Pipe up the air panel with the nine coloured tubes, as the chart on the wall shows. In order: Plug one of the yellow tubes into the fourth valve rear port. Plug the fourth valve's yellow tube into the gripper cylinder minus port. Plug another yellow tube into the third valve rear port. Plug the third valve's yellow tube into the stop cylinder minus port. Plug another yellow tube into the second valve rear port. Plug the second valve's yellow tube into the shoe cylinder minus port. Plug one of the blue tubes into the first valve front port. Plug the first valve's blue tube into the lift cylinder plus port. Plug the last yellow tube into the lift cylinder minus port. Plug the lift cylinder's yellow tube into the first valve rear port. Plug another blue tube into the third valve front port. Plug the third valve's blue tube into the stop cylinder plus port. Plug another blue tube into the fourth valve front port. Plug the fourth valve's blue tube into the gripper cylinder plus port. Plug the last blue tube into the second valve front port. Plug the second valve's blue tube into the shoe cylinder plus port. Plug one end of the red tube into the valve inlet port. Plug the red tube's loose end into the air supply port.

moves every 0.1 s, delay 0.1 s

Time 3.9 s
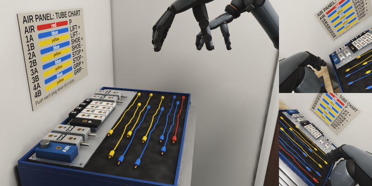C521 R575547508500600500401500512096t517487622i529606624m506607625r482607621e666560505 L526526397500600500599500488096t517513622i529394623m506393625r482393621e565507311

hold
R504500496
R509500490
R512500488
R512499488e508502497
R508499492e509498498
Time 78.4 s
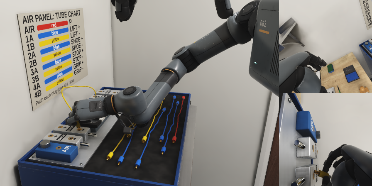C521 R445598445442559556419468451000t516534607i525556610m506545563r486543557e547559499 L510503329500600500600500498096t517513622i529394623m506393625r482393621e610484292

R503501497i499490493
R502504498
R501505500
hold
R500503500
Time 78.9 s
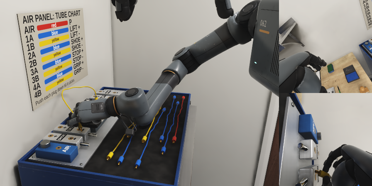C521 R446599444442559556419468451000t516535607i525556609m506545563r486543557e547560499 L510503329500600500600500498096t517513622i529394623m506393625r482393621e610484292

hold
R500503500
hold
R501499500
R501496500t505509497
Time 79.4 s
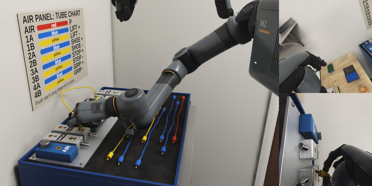C521 R446599444442559556419468451000t516535607i525556609m506545563r486543557e547560498 L510503329500600500600500498096t517513622i529394623m506393625r482393621e610484292

R500494501
R499491501
R499491501e497495502
R500492501e497495502
R500495500e498497501
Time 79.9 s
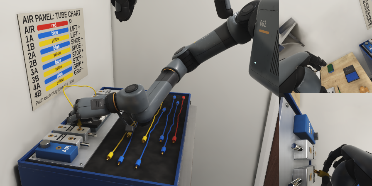C521 R446596444442559556419468451000t518534607i525556609m506545563r486543557e547558499 L510503329500600500600500498096t517513622i529394623m506393625r482393621e610484292

hold
hold
hold
R500501501502501502500
R501502501504501504500
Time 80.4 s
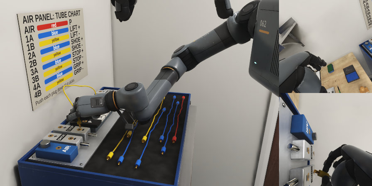C521 R446594444442559557419468451000t518534607i525556609m506545563r486543557e546558500 L510503329500600500600500498096t517513622i529394623m506393625r482393621e610484292

R502503501507501506500
R501504502509501508500
R501505502509501508500
R501505502508501507500
R501503501506501506500
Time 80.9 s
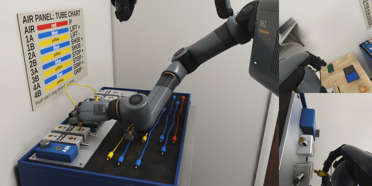C521 R446596446437542565422465448000t518534607i525556609m506545563r486543557e546559497 L510503329500600500600500498096t517513622i529394623m506393625r482393621e610484292

R501502501504501504500i499489492
R499502502
R498502502501500500500
R498501502
R498501502
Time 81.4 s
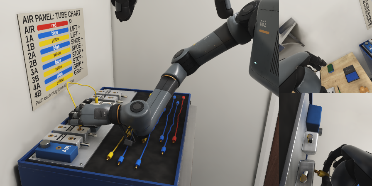C521 R446597446436536568423464446000t518534607i525556609m506545563r486543557e546560495 L510503329500600500600500498096t517513622i529394623m506393625r482393621e610484292

R497501502
R497501502
R498502501
R498502502
hold
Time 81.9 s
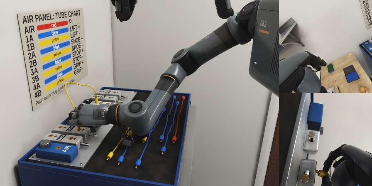C521 R445597447436536568423465446000t517534607i525556609m506545563r486543557e546560495 L510503329500600500600500498096t517513622i529394623m506393625r482393621e610484292

hold
hold
hold
hold
hold
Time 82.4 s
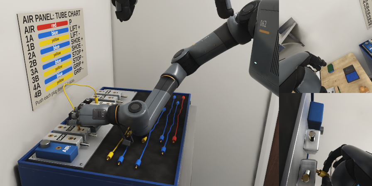C521 R445597448436536568423465446000t517534607i525556609m506545563r486543557e546560495 L510503329500600500600500498096t517513622i529394623m506393625r482393621e610484292

hold
hold
hold
R501501498
R502501496
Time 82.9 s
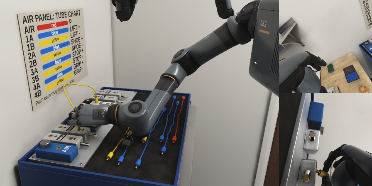C521 R445597448436536568423465446000t517534607i525556609m506545563r486543557e546560495 L510503329500600500600500498096t517513622i529394623m506393625r482393621e610484292

R503502494
R504502493
R504502492
R503503493
R502506495
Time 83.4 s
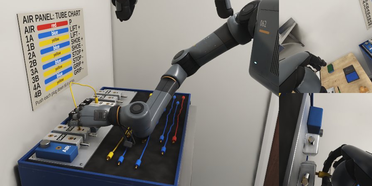C521 R446597445436536568423465446000t517534608i525555609m506545563r486543557e546561494 L510503329500600500600500498096t517513622i529394623m506393625r482393621e610484292

R501507497
R501506498
hold
hold
hold
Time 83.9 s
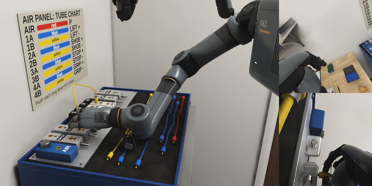C521 R446599445436535568423464446000t516534608i525555609m506545563r486543557e546562493 L510503329500600500600500498096t517513622i529394623m506393625r482393621e610484292

hold
hold
hold
R500502500t503505498i500494496
R500500500t500501500i500499500
R500499500t500499500i500501500
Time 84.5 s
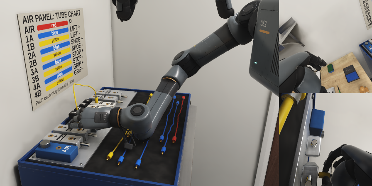C521 R446599445436536568423465446000t516534608i525556609m506545563r486543557e546562493 L510503329500600500600500498096t517513622i529394623m506393625r482393621e610484292

Rt500498500i500502500
R500499501497500499500t500497500i500502500
R500497501494499496500t500497500i500503500
R499495501492499494500t500497500i500503500e500494509
R499495501489499492500t500499500m500500501e500493510
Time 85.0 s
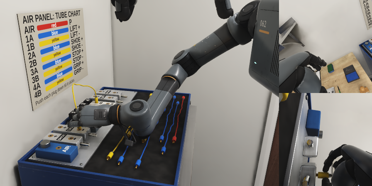C521 R446598445437542565422465448005t516530608i525559609m506545563r486543557e546561495 L510503329500600500600500498096t517513622i529394623m506393625r482393621e610484292

R499494501487498491500t501501500i500502500m500499505r500498504
R499494501486498490500m500498507r500499505
R499494502486498490500m500499508r500499505
R499494502486498490500m500500506r500499505
R499494502487498491500m500501504r500499505
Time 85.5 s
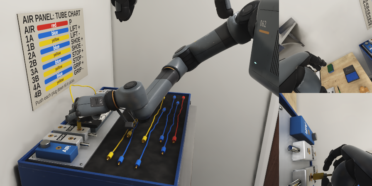C521 R446596445445568549418466454005t517531608i525561609m506543571r487542562e548558501 L510503329500600500600500498096t517513622i529394623m506393625r482393621e610484292

R499494501489498492500r500499504
R499496500492499494500m500500502
R499497501495499496500
R500499500497499498500
hold
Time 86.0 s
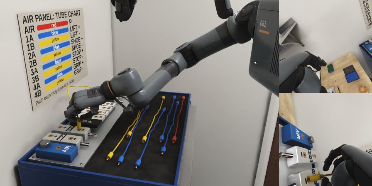C521 R446594445453581536415469457005t517531608i525561609m506544575r487541566e549556505 L510503329500600500600500498096t517513622i529394623m506393625r482393621e610484292

hold
hold
R499501501t500505500i499494500
R499503502501501500500
R499503501
R500502500500500500500t500504499i499494499
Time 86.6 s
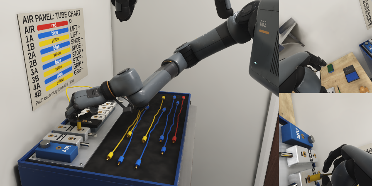C521 R446595445453581536415469458000t517535608i525556610m506544575r487541566e549556505 L510503329500600500600500498096t517513622i529394623m506393625r482393621e610484292

R500502500t500498499i499494499
hold
Rt501502499i500497498m500500499
R500502500t502509497i500494496m500500497r500500498
Rt503514495i500491493r500500497
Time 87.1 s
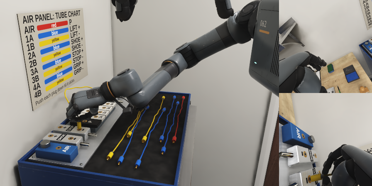C521 R445595445453581536415469458000t516534607i524552609m506544574r487541566e549556505 L510503329500600500600500498096t517513622i529394623m506393625r482393621e610484292

Rt503513494i499490493m500500497
R500504500t502511495i499491494m500500497r500500497
R500507501t503510495i499490494m500500497r500500497
R500510501t503511495m500500497
R500513502i499489493m500500497r500500497
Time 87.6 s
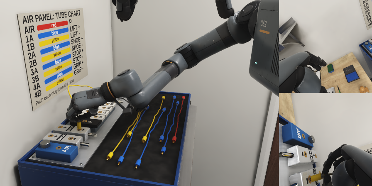C521 R445596445452580536415468458000t516538606i524552608m506544570r487541562e549556504 L510503329500600500600500498096t517513622i529394623m506393625r482393621e610484292

R500516503e501501500
R500518503m500500497r500501497
R499516503
R500518503
Ri499489494m500501498r500501498
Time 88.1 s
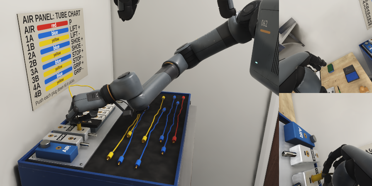C521 R445597445451580535415467458000t514539605i524552607m506544566r487542558e549556504 L510503329499600500600501498096t517513622i529394623m506393625r482393621e610484292

hold
hold
hold
hold
R500514503
R501510503
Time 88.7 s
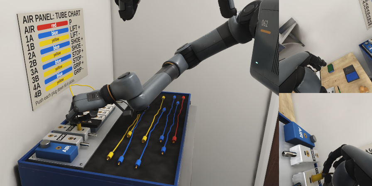C521 R445598445452580535415467458000t514539605i524552607m506545564r486542556e549557504 L511503329499600500600501498096t517513622i529394623m506393625r482393621e610484292

R500506502
R500502502
R500499502
R500498501
R501498501m500500499
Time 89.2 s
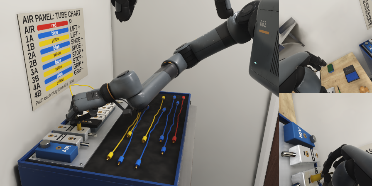C521 R445597445453581535415469458000t515539606i524551608m506545564r486542556e549556505 L510503329500600500600500498096t517513622i529394623m506393625r482393621e610484292

Ri499489493
Rt504510495
hold
hold
R500500501t503506497i499494495m500499503r500500502
R501500500t502498500i500504499m500498507r500499505
